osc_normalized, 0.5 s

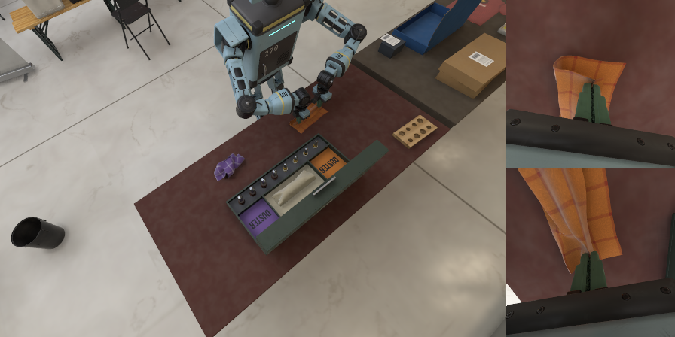R 404 -96 851, 0 1 -100, 100 0 0, 2. L 394 80 852, 0 -1 -100, 100 0 0, 2. Base. Camera 1022 -785 2036, -41 21 -89, 60 79 -9

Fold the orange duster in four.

[0.069, 0.001, -0.052, 0.000, 0.000, 0.000, 1.00, 0.068, 0.074, -0.047, 0.000, 0.000, 0.000, 1.00, 0.000, 0.000, 0.000]
